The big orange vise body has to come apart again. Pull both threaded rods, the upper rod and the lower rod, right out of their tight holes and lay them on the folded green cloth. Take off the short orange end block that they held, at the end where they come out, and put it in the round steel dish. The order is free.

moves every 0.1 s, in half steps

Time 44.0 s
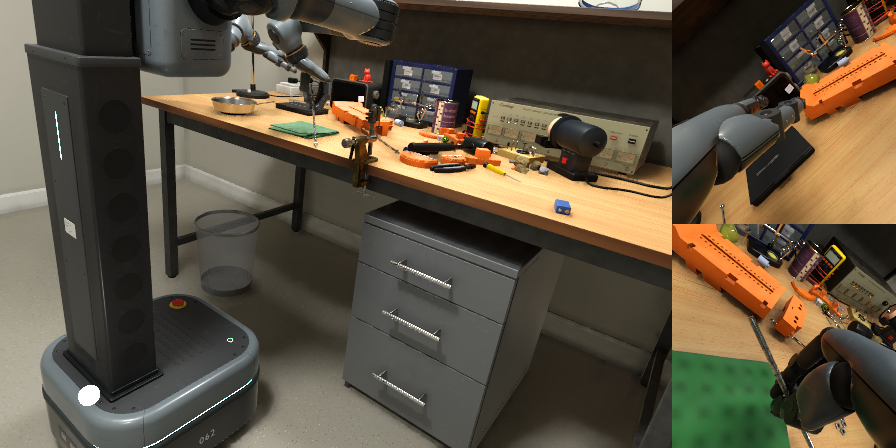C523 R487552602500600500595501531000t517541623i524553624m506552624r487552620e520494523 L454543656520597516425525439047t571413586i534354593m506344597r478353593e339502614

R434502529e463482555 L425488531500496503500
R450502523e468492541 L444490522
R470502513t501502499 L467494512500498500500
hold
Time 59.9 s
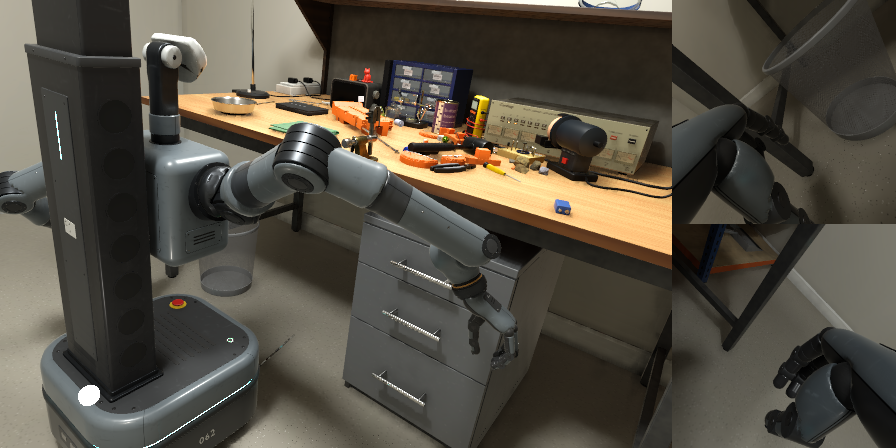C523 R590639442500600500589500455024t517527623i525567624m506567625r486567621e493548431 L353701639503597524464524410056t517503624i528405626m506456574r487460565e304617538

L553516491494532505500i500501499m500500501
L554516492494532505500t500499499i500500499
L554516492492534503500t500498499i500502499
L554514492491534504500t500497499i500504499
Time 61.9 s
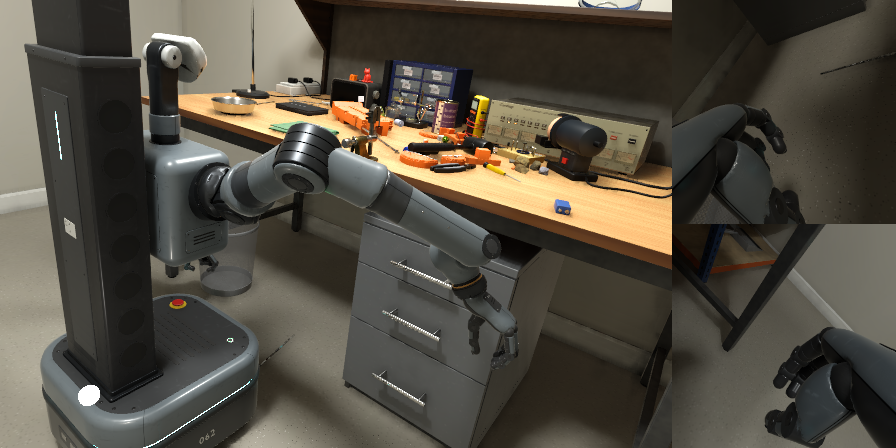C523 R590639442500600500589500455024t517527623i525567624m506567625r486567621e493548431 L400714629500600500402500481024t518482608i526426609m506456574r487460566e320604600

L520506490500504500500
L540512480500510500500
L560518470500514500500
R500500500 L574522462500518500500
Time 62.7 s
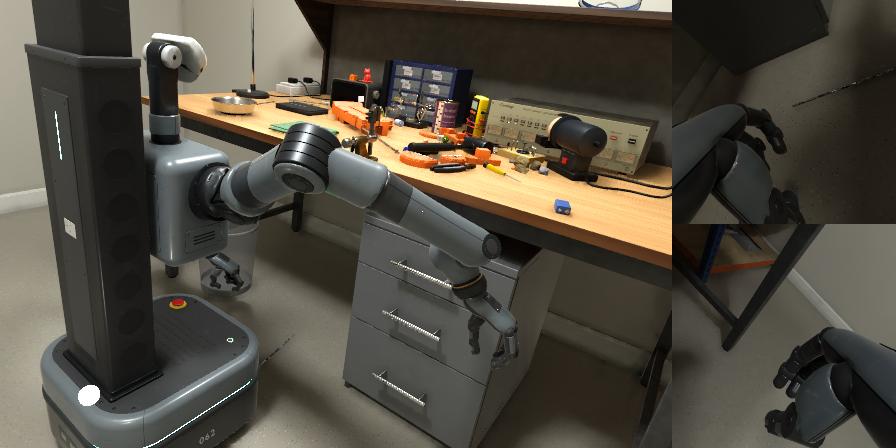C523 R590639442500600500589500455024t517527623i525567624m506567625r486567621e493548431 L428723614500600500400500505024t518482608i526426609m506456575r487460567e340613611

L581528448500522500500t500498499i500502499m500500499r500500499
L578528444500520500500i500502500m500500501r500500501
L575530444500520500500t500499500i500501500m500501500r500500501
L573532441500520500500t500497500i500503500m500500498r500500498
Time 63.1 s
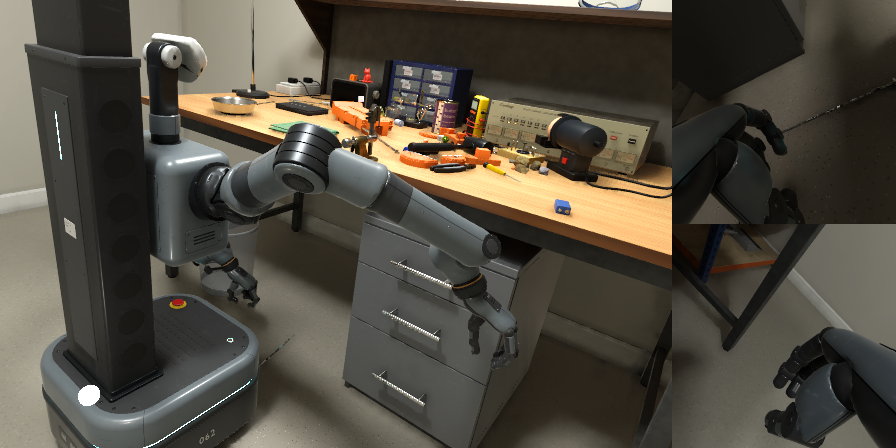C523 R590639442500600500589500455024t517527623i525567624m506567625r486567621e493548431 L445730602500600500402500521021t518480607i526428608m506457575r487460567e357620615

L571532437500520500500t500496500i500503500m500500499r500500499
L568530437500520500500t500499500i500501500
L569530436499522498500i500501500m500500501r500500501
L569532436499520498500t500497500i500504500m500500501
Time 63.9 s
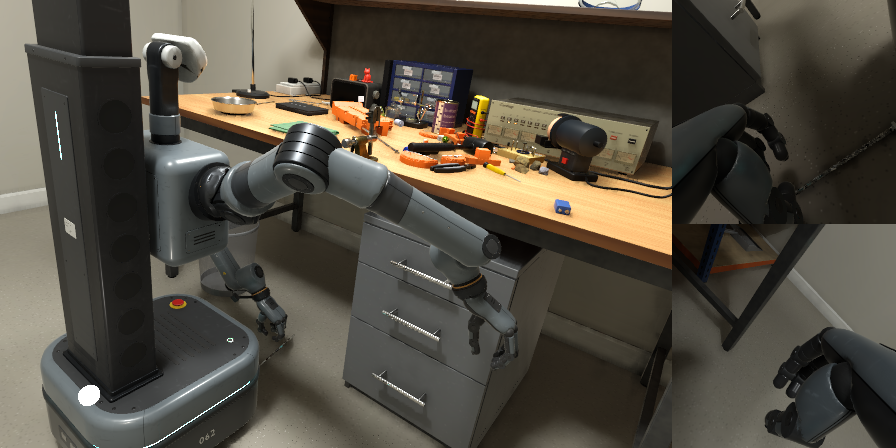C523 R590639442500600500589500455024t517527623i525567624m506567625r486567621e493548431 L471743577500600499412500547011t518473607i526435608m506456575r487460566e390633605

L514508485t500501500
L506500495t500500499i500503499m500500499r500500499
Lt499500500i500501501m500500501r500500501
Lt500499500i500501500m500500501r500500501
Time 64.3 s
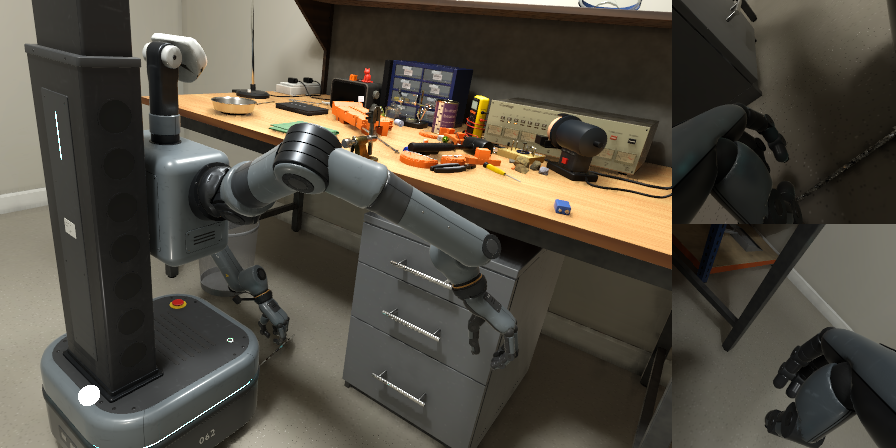C523 R590639442500600500589500455024t517527623i525567624m506567625r486567621e493548431 L473744575500600499412500548010t517473607i525437609m506456575r487460567e392634603

L498502501502498499500t500499501i500500501
L498512501502486499500t500499500i500501500m500500499r500500499
L500522503500474500500t500497499i500503499m500500497r500500497
L498528501500468500500t500499500i500501500m500500499r500500499
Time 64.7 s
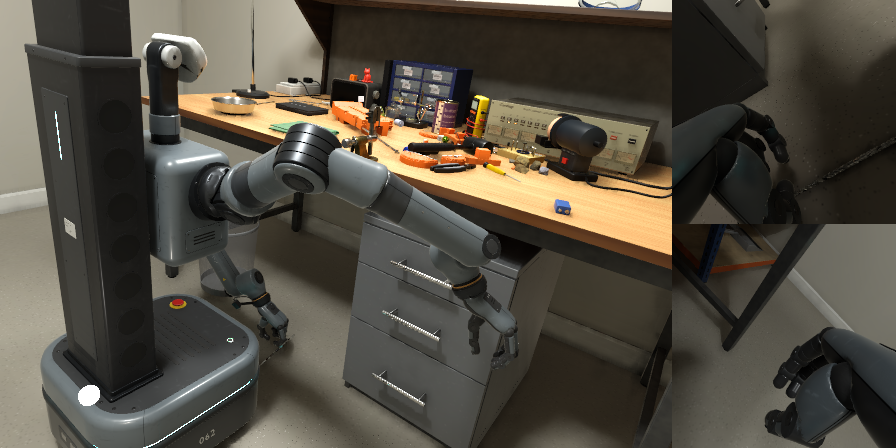C523 R590639442500600500589500455024t517527623i525567624m506567625r486567621e493548431 L473747576500600500407500536007t517471607i525438608m506456573r487460565e390637601

L501526502500468500500t500497499i500502499m500500499r500500499
L500526500500472500500t500501500i500500501m500500502r500500502
L500526500500474500500t500499501i500499501
L499528498t500500501m500500501
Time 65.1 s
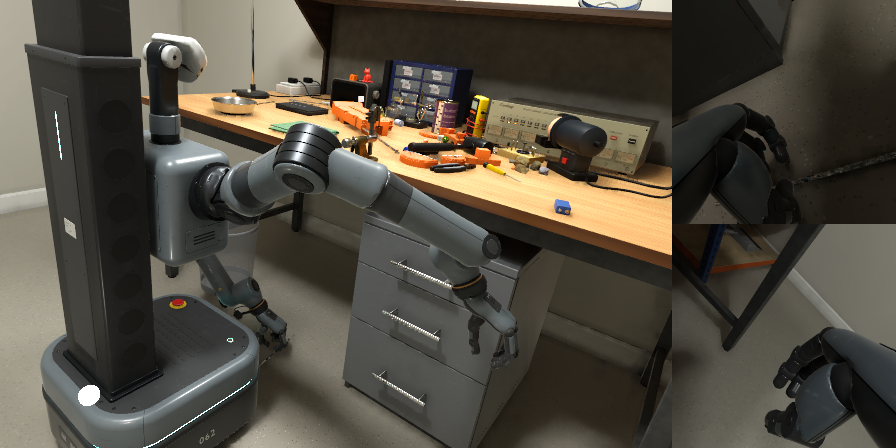C523 R590639442500600500589500455024t517527623i525567624m506567625r486567621e493548431 L473753576500600499401500516007t517470608i525438609m506456575r487460567e387643595

L500526500502496499500i500499500
L498526501
L497524500
L497514500
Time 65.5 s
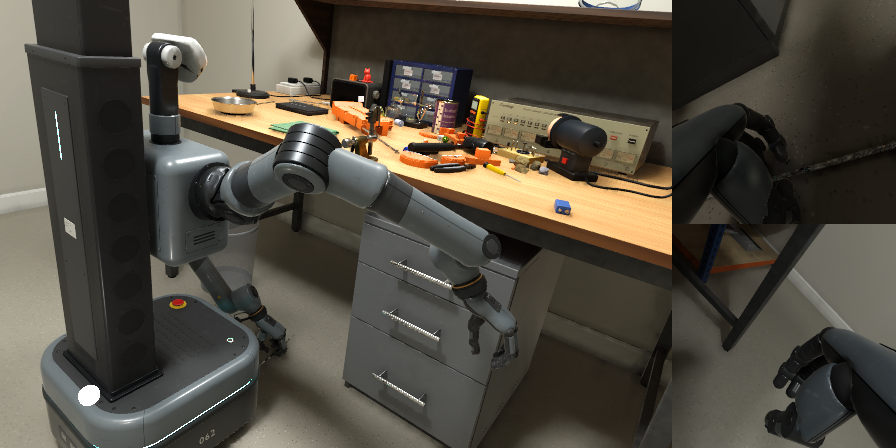C523 R590639442500600500589500455024t517527623i525567624m506567625r486567621e493548431 L473758576500600500401500516007t517470608i525438609m506456575r487460567e387648587

hold
L502500499
hold
hold
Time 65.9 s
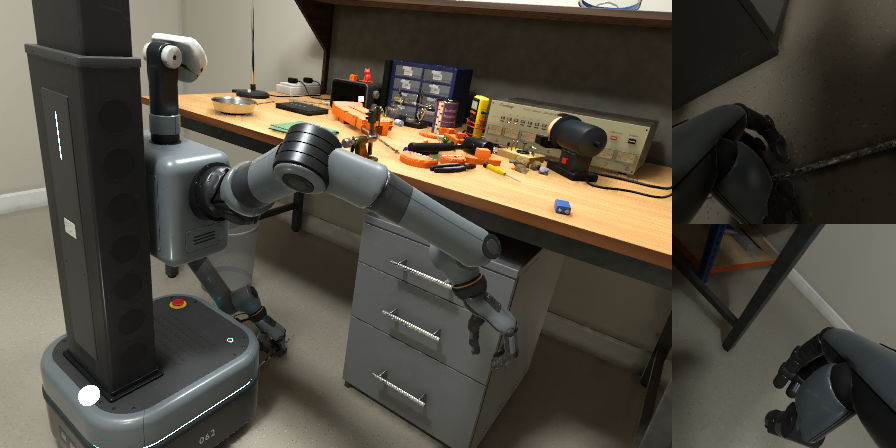C523 R590639442500600500589500455024t517527623i525567624m506567625r486567621e493548431 L473758576500600500401500516007t517470608i525438609m506456575r487460567e387649586

L500504500
L500508500
L500510500
L500508503
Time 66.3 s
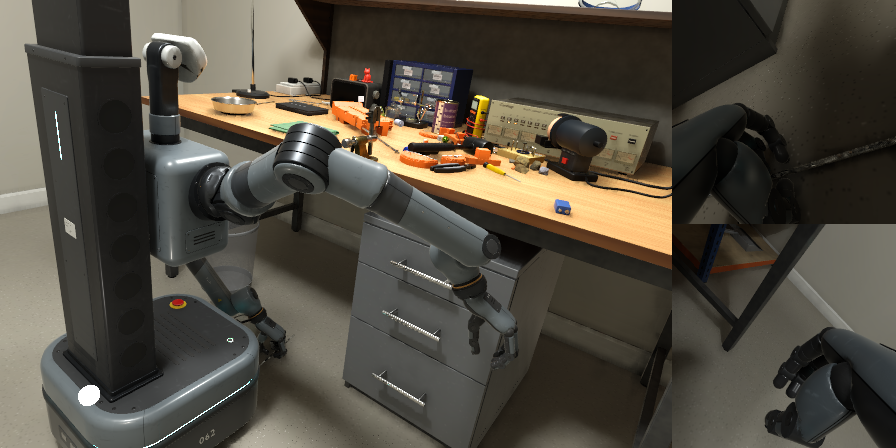C523 R590639442500600500589500455024t517527623i525567624m506567625r486567621e493548431 L473760576500600500401500516007t517470608i525438609m506456575r487460567e387650584

L500504503
hold
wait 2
L500502500
L500504500t500497500i500503500
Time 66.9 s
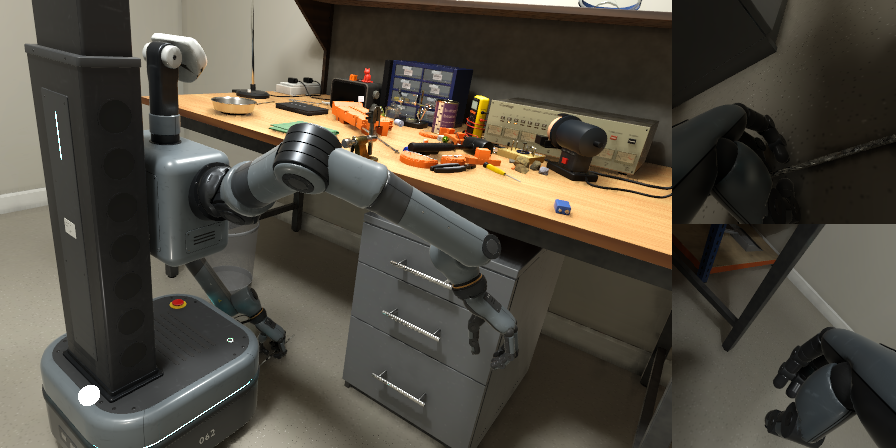C523 R590639442500600500589500455024t517527623i525567624m506567625r486567621e493548431 L473760576500600500401500516007t517470608i525438609m506456575r487460567e387650583

Lt500495500i500505500
hold
Li500505500
Lt500498500i500505500
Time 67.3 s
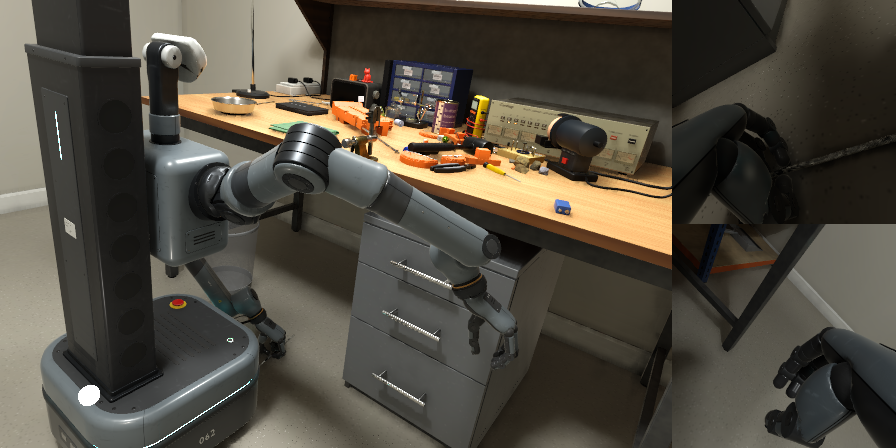C523 R590639442500600500589500455024t517527623i525567624m506567625r486567621e493548431 L473761576500600500401500516000t517466608i525443609m506456575r487460567e387650583

L500496500t500498500i500505500
L500492500t500497500i500505500
L501486502t500496500i500504500
L500482500t500499500i500501500
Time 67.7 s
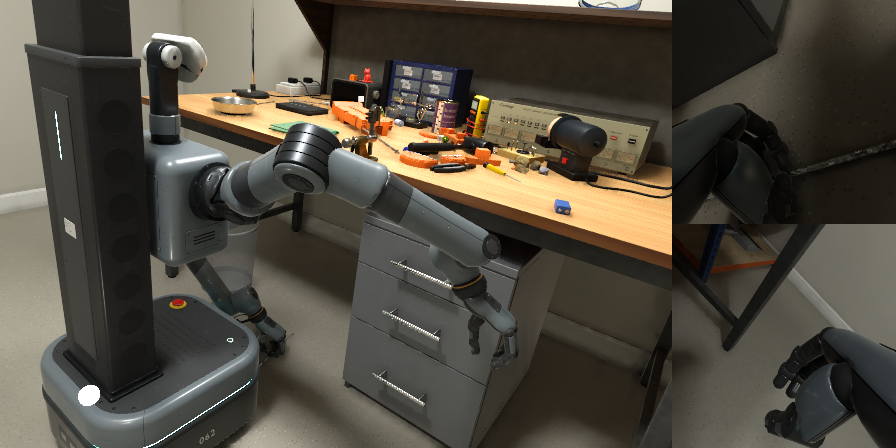C523 R590639442500600500589500455024t517527623i525567624m506567625r486567621e493548431 L473759576500600500401500516000t517464608i524448610m506456575r487460567e387649585

L501482502t500498498i500502498m500500499r500500499
L503480500t501497497i500504496m500500497r500500497
L498482501t501496498i500505498
L500482500m500500497r500500497
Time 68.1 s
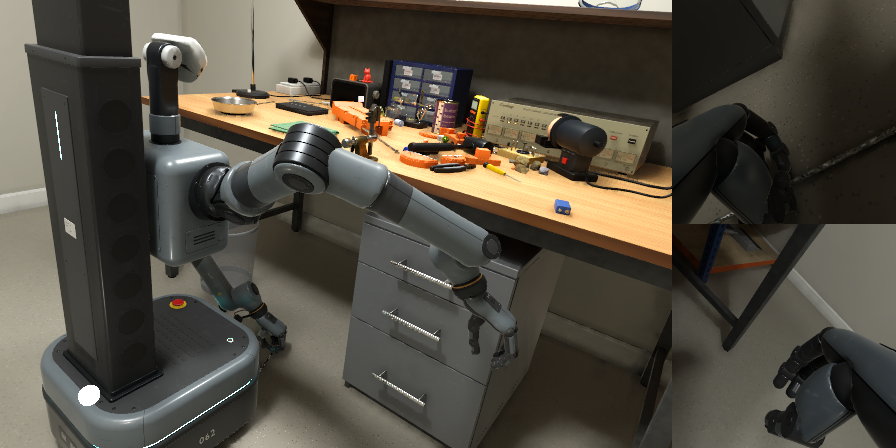C523 R590639442500600500589500455024t517527623i525567624m506567625r486567621e493548431 L473755576500600500401500516000t518462606i524450607m506456572r487460565e386646591

L501482502m500500497r500500497
L500482500t500497499m500500497r500500497
Lt500496499m500500497r500500497
Lm500500497r500500497
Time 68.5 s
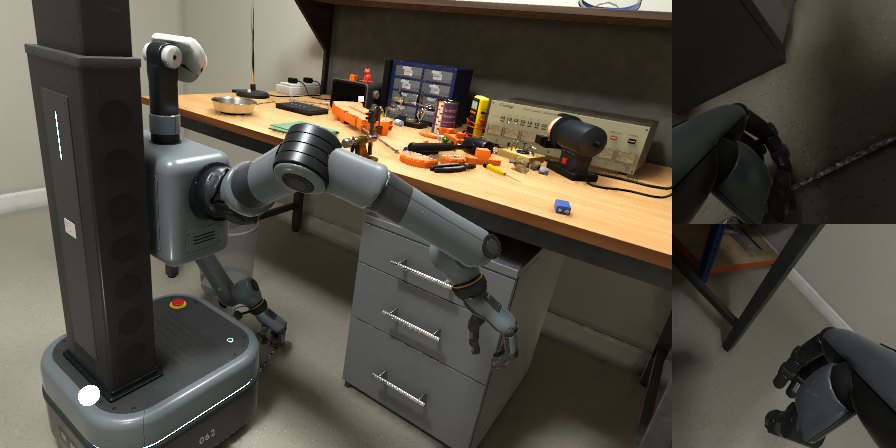C523 R590639442500600500589500455024t517527623i525567624m506567625r486567621e493548431 L473752577500600500401500516000t517462607i524451608m506456569r487460561e386643595

L502500499m500500497r500499498
hold
Lm500499498r500499499
Lt501499499i500499499m500500501r500500501
Lt501505500i501492500m500500506r500501505
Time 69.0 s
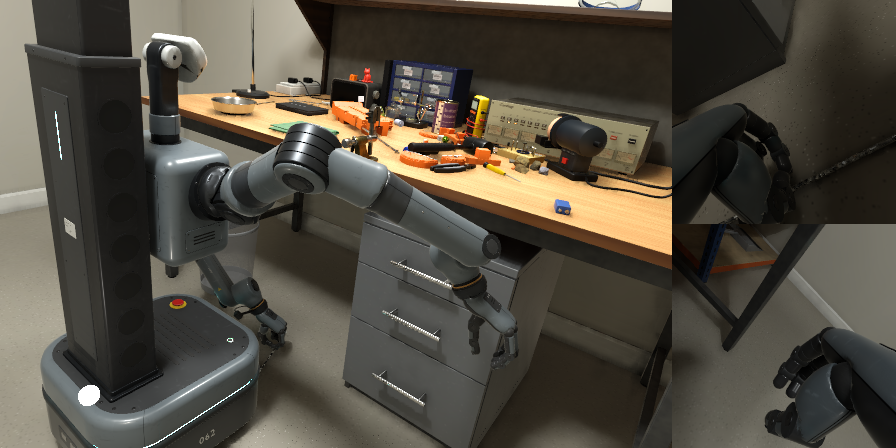C523 R590639442500600500589500455024t517527623i525567624m506567625r486567621e493548431 L473752576500600500401500516000t517461607i524450608m506456566r487459559e387643595

Lt500508500i501488500r500501506
Lt500508501i501489501m500500506r500500506
Lm500500504r500500504
Lm500500503
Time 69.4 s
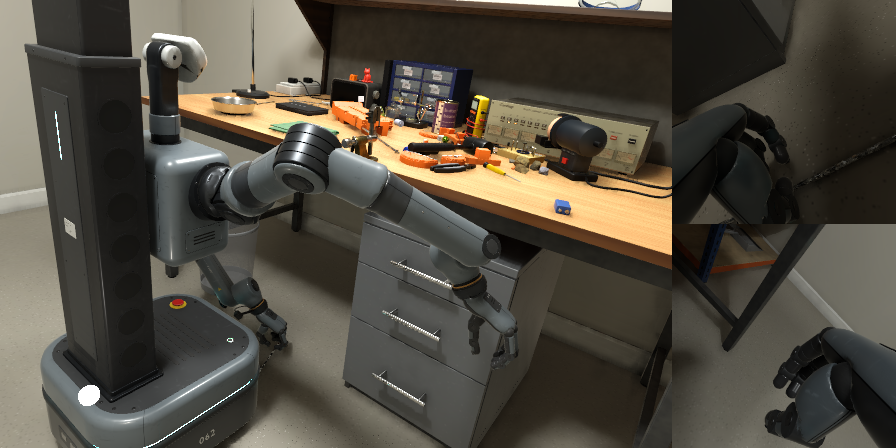C523 R590639442500600500589500455024t517527623i525567624m506567625r486567621e493548431 L473752576500600500401500516006t517469608i525438609m506456573r487459566e387643595

hold
hold
L496506498500508500500
L493514498500514500500
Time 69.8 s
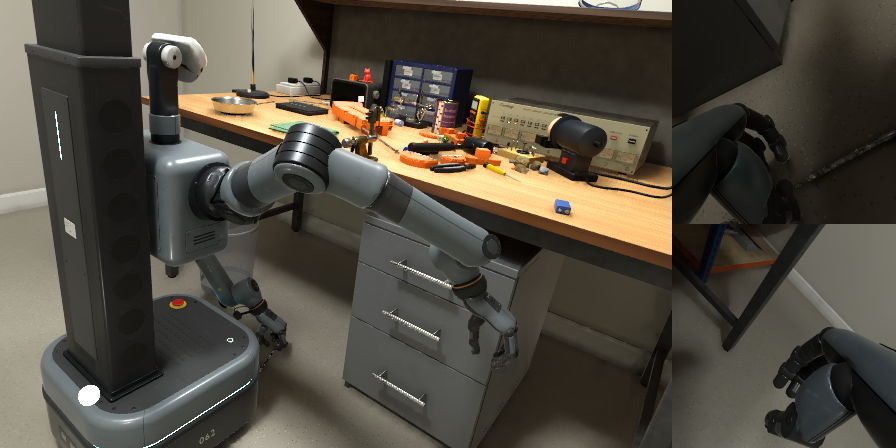C523 R590639442500600500589500455024t517527623i525567624m506567625r486567621e493548431 L472753576500600500402500520007t517470608i525437609m506456575r487460567e387643595

L493522498500512500500
L494528499
L498528501
L499528498
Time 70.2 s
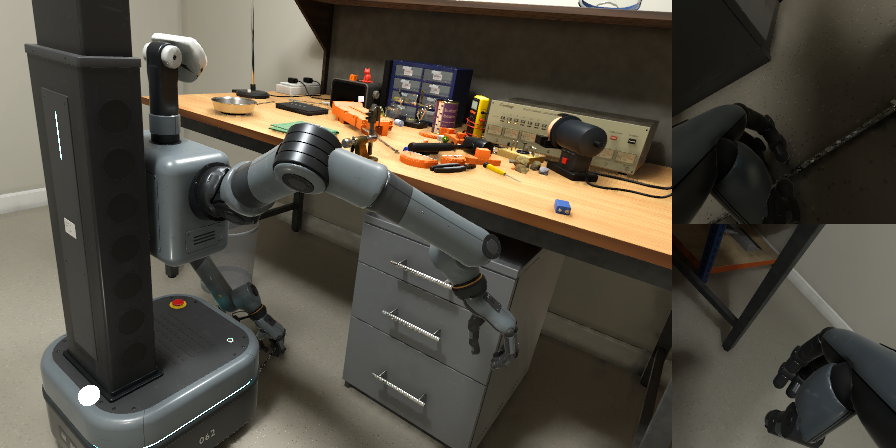C523 R590639442500600500589500455024t517527623i525567624m506567625r486567621e493548431 L472758576500600500403500524007t517470608i525437609m506456575r487460567e387648588

L499524498
L497518500
L498510501
hold
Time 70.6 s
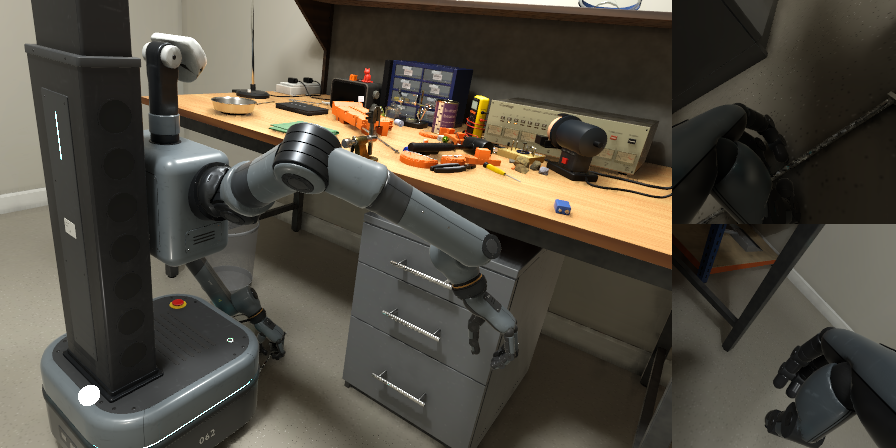C523 R590639442500600500589500455024t517527623i525567624m506567625r486567621e493548431 L472761576501600500403501524007t517470607i525437608m506456575r487460567e388650583

hold
Lt500497501i500502501
Lt500495501i500504501
Li500504500
Lt500496500i500505500
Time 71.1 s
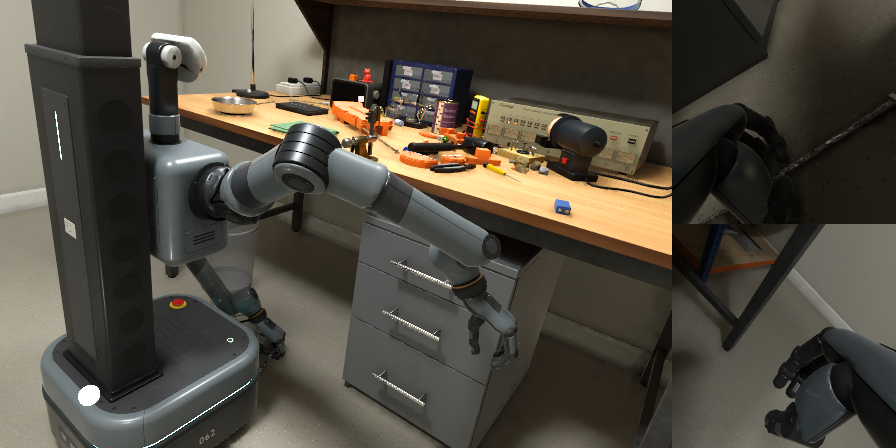C523 R590639442500600500589500455024t517527623i525567624m506567625r486567621e493548431 L472761576501600499403501524003t517467607i525440609m506456575r487460567e388650583

Li500505500
Li500505500
Lt500498500i500505500
Lt500497500
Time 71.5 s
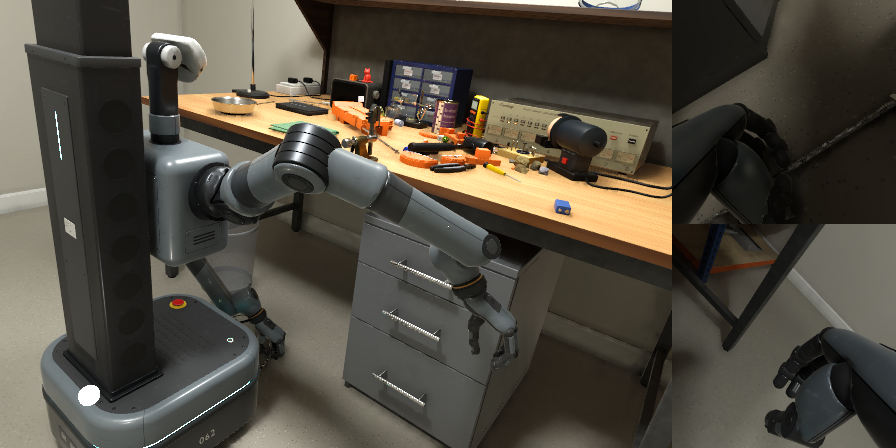C523 R590639442500600500589500455024t517527623i525567624m506567625r486567621e493548431 L472761576501600499403501524000t517465607i525445608m506456575r487460567e388650583

L496506501i500504501
L496504501t500497501i500504501
R500500500 Lt500501500i500500501
Lt500499499i500501498m500500499r500500499
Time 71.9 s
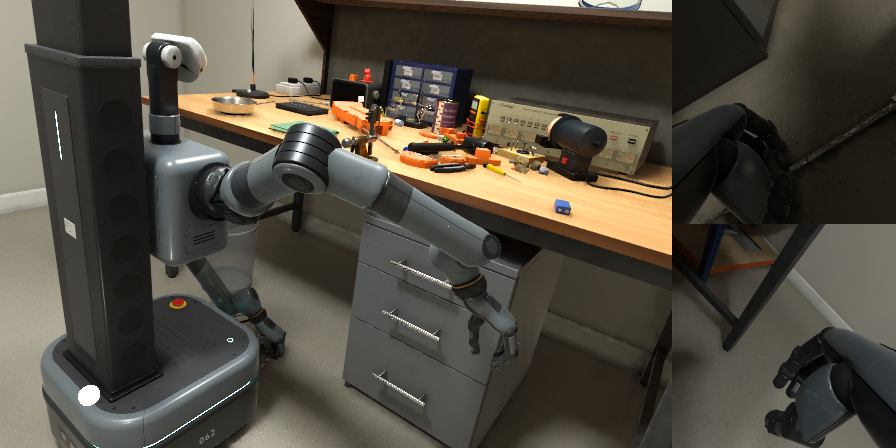C523 R590639442500600500589500455024t517527623i525567624m506567625r486567621e493548431 L472761576501600500403501524000t517464607i525446609m506456575r487460567e388650583

Lt501498498i500502497m500500497r500500497
Li500503498
Lm500500497r500500497
Lt500498500i500503500m500500497r500500497
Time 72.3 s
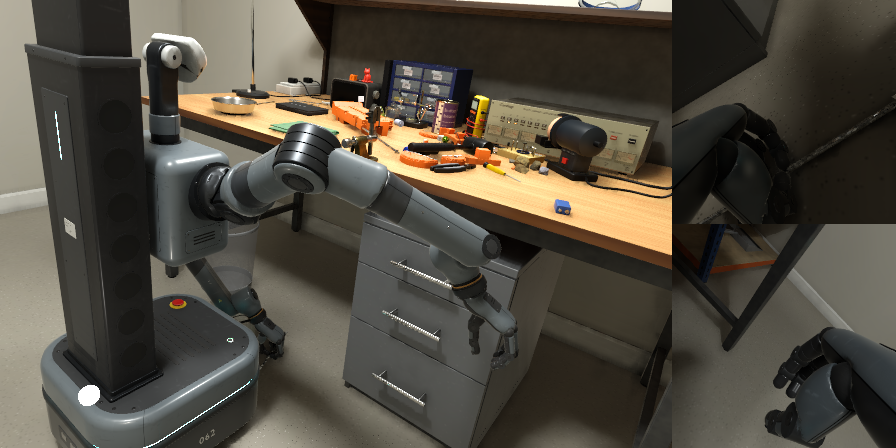C523 R590639442500600500589500455024t517527623i525567624m506567625r486567621e493548431 L472761576501600500403501523000t518463606i525446607m506456571r487460563e388650583

Lm500500497
hold
Lm500500498r500499499
L497500502
L497498502r500499499
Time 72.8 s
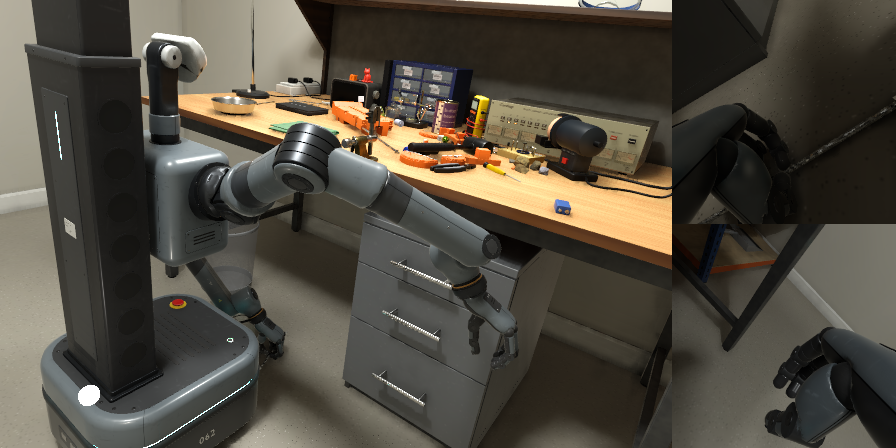C523 R590639442500600500589500455024t517527623i525567624m506567625r486567621e493548431 L472761576500600500403500523000t517464607i525447608m506456568r487459561e388650583

L498494501t501497499i500503499r500500499
L500488500m500500499
L501486502t501496499r500500499
L501484502t501496499i500504498m500500498r500499498
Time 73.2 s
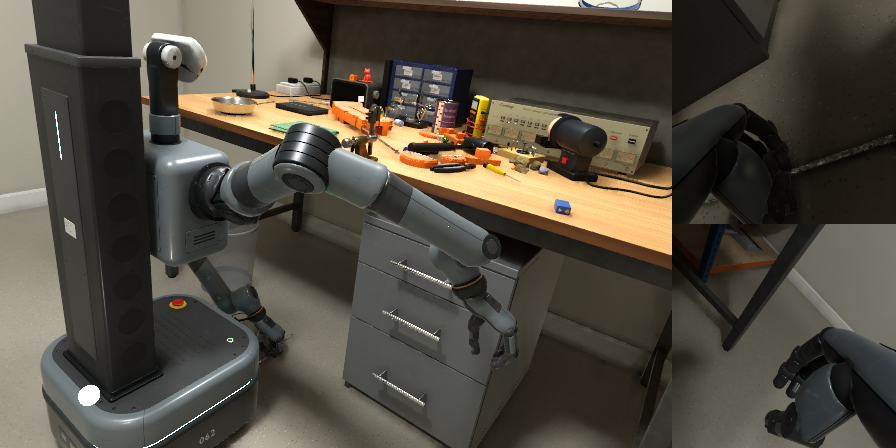C523 R590639442500600500589500455024t517527623i525567624m506567625r486567621e493548431 L472759576500600500403500523000t517463607i524447609m506456567r487459560e387649586

L502480499m500499498r500499498
L500482500m500499498r500499498
L501482502t500496498i499505497m500499498r500499498
L500482500
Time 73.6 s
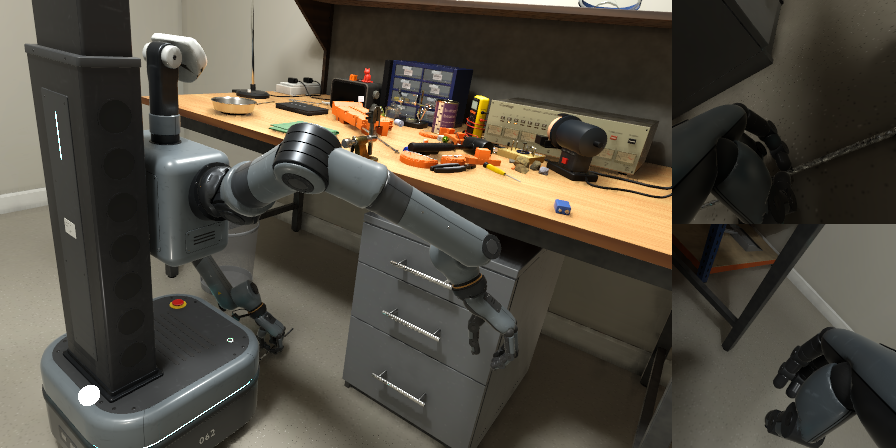C523 R590639442500600500589500455024t517527623i525567624m506567625r486567621e493548431 L472755576500600500403500523000t517463607i524447609m506455565r486457557e386645592

L501480502
L500482500
L500490500
hold
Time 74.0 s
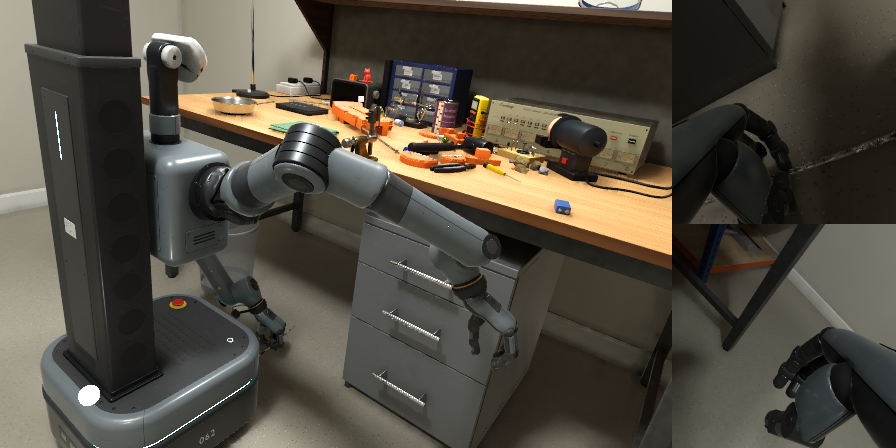C523 R590639442500600500589500455024t517527623i525567624m506567625r486567621e493548431 L472751576500600500403500523000t517463607i524447609m506455564r486457557e386643596

hold
L499492518500486500500
L497484537500470500500
L493480545500464500500e481484522
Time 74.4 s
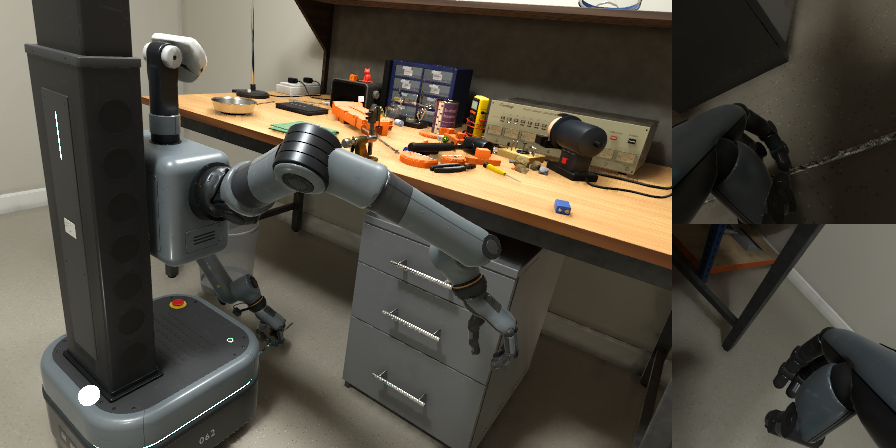C523 R590639442500600500589500455024t517527623i525567624m506567625r486567621e493548431 L471750580500600500401500513000t517463607i524447609m506455564r486457557e385641598

L489478543499464498500e478484521
R500500500 L484478542499464498500e472488519
L477482537500462500500e466492515
L472482536502462499500e462494513
